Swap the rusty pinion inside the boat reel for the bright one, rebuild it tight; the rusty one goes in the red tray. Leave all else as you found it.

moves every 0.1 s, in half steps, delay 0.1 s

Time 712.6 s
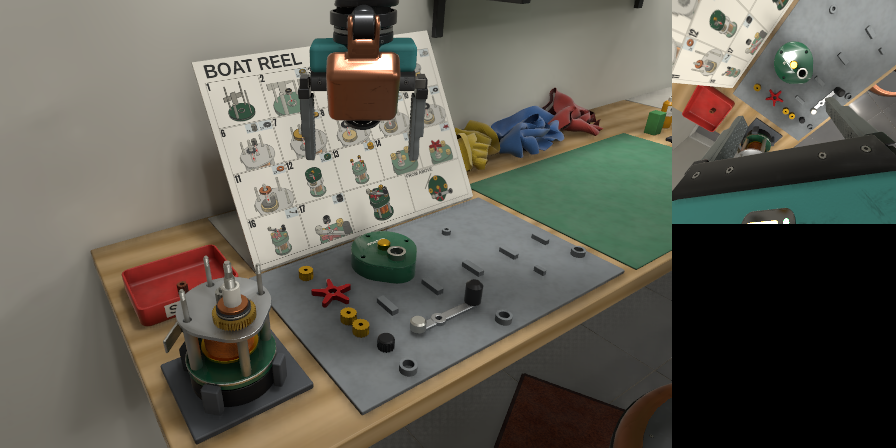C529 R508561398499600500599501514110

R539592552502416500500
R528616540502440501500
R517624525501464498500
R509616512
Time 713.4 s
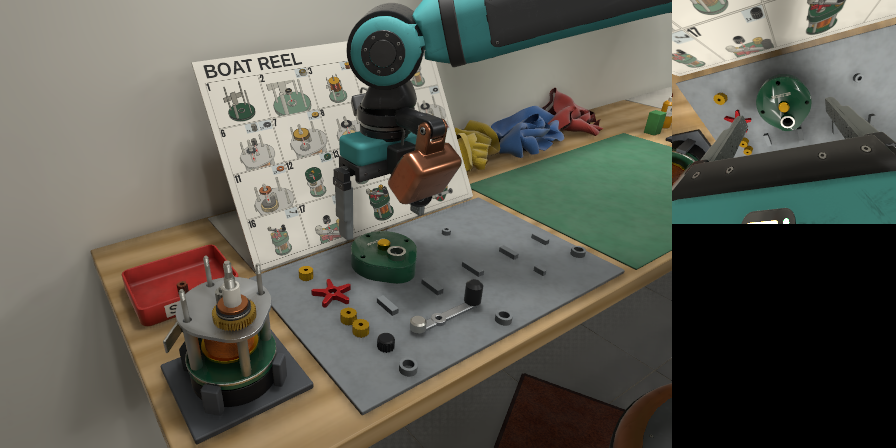C529 R514590406500600500584500554110

hold
R503502499
hold
hold
hold
R501502498
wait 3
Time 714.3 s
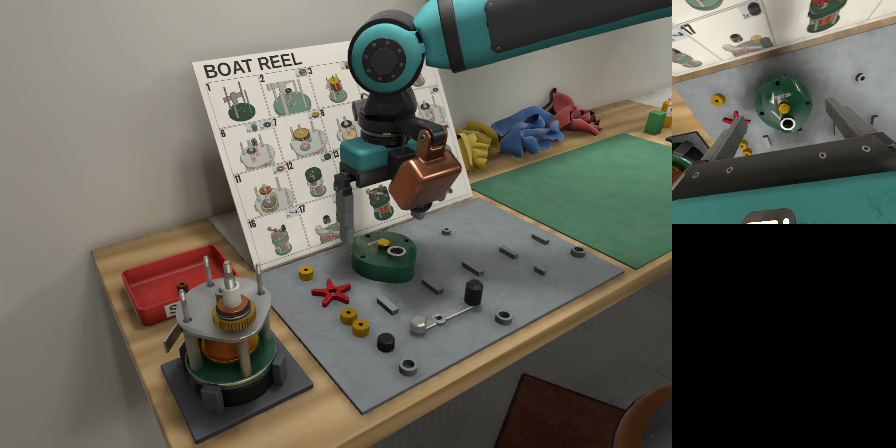C529 R514591406500600500584500554110

R502512497
R502524497
R502536497
R501540498
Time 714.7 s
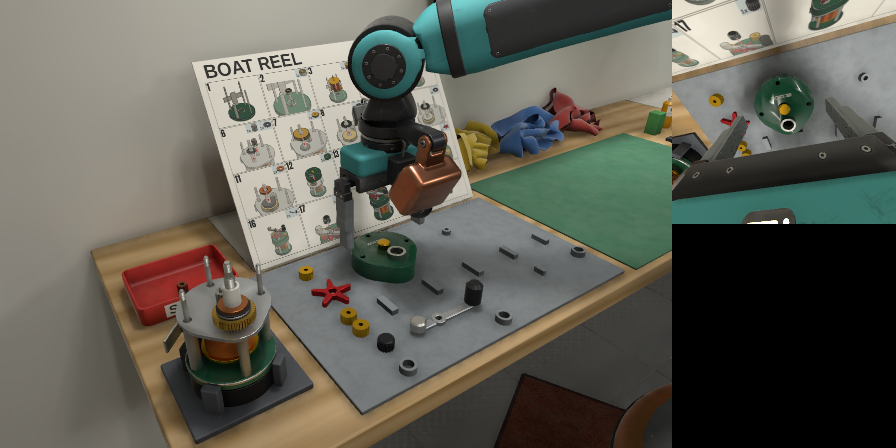C529 R514593405500600500584500554110

R501536498
R501534498
R501530498
R501528498
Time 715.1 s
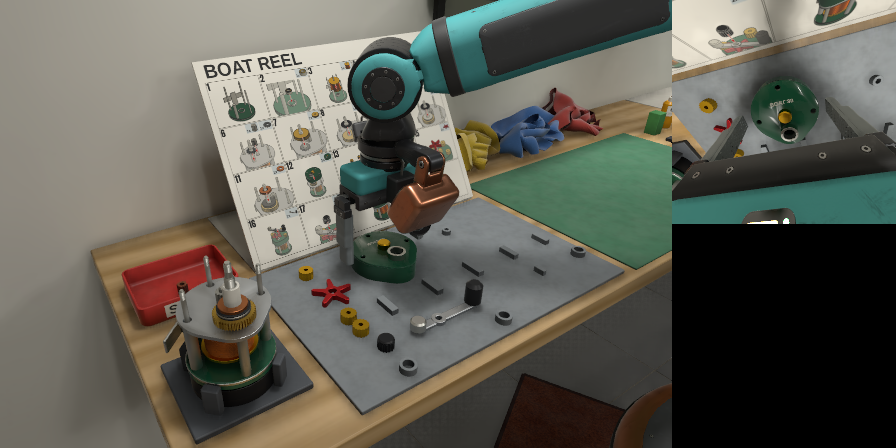C529 R514599405500600500584500554110

hold
R501510498
hold
hold
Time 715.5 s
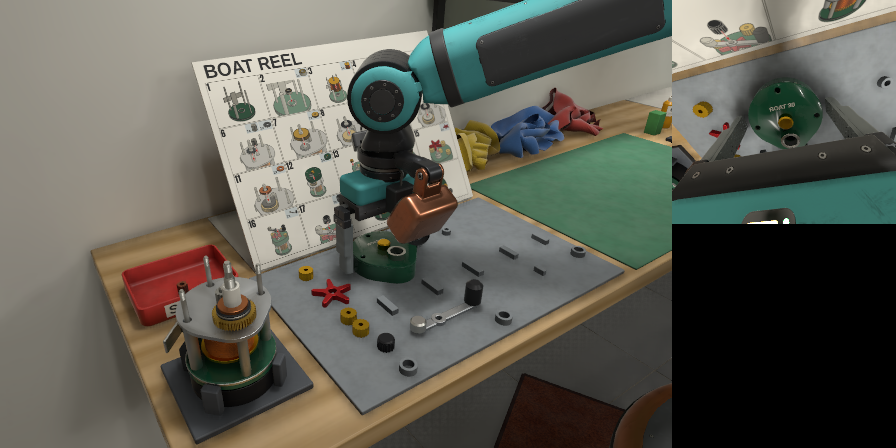C529 R514602405500600500584500554110

hold
R503502499499500502475
hold
hold
hold
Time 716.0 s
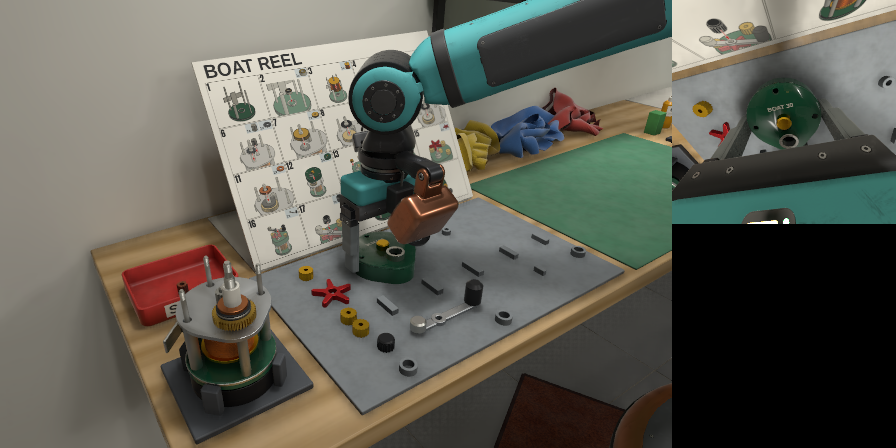C529 R514602405499600500584501554091

R502494501
R504482500500500500492
R504470500
R504466500
R503470499
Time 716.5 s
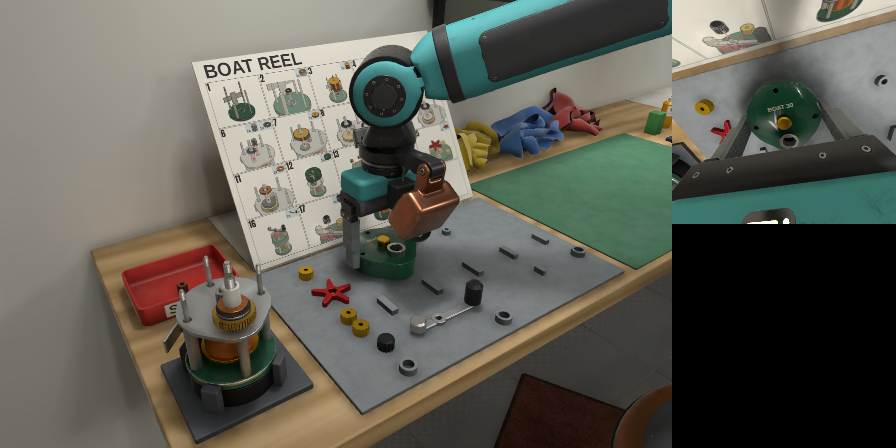C529 R514600405499600500584501554091

hold
hold
hold
hold
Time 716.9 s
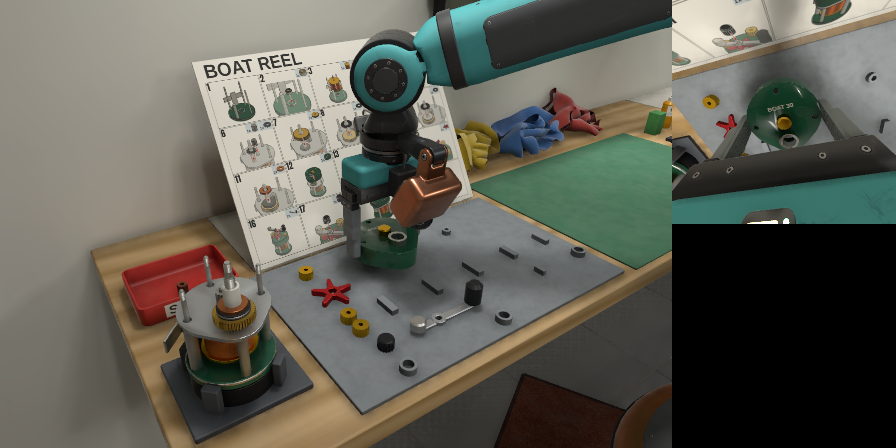C529 R514596405499600500584500554091

R502482501
R499462502
R499428502
R500402500
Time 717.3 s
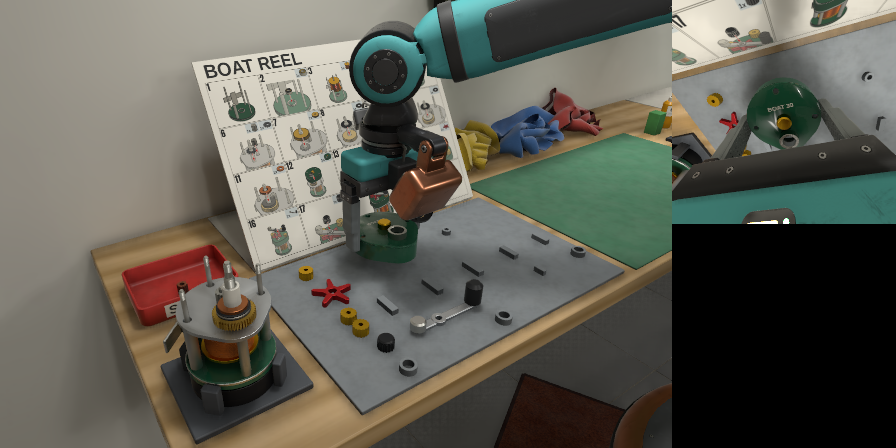C529 R514593405499600500584501554091

R498378496
R493366488
R486370474
R475384458
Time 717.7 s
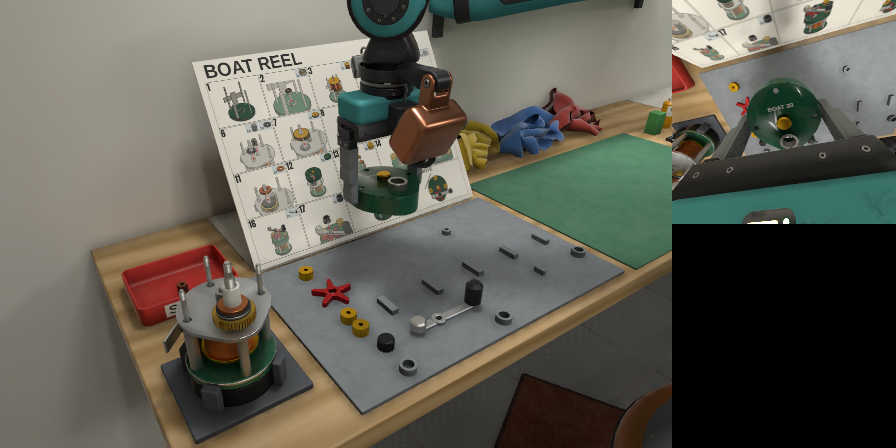C529 R513570403499600500584501554091

R459408438
R443430421
R428456404
R418476394
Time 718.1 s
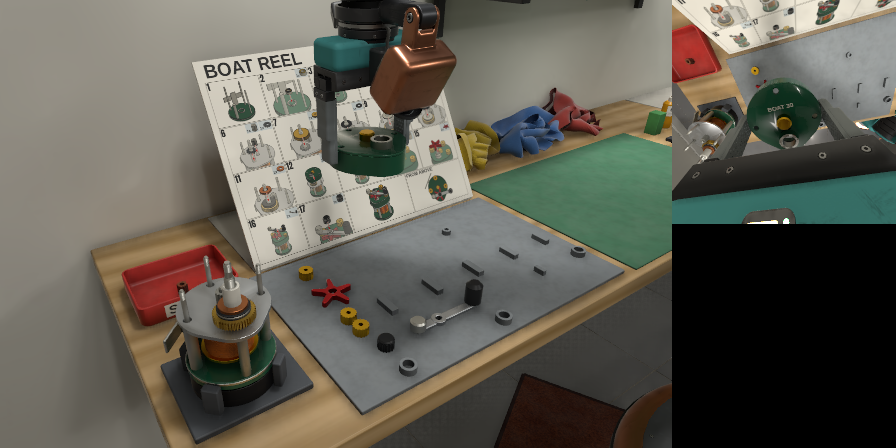C529 R506558394500600500584500554091

R412488389
R410494391
R412498392
R415502391
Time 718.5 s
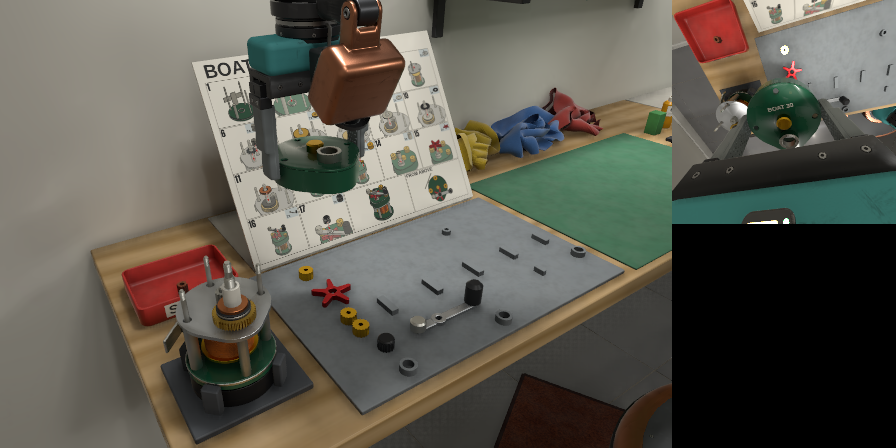C529 R491555376500600500584500554091

R417502393
R420504395
R433506412
R449512435
